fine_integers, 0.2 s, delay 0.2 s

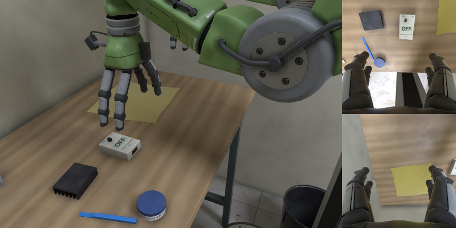R 394 -236 208, 0 0 -100, 0 100 0, 126, tips 18 -74 147, 18 74 147, -18 74 147, -18 -74 147. L 370 119 174, 0 0 -100, 0 -100 0, 126, tips 18 74 147, 18 -74 147, -18 -74 147, -18 74 147. Camera 70 523 462, 39 -75 -54, -90 -44 -3
39374,-23595,20787,-3,-31408,-4,12610,1842,-7381,14669,1842,7362,14674,-1842,7362,14674,-1842,-7362,14675,36969,11899,17427,31413,7,-14,12610,1843,7400,14657,1842,-7407,14654,-1842,-7407,14654,-1842,7408,14653

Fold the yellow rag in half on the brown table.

39758,-23642,20074,1225,-31375,-4,11175,1842,-6181,14669,1842,6262,14674,-1842,6262,14674,-1842,-6262,14674,37346,10942,16879,31387,1245,-29,11188,1843,6269,14662,1842,-6172,14661,-1842,-6172,14661,-1842,6173,14660
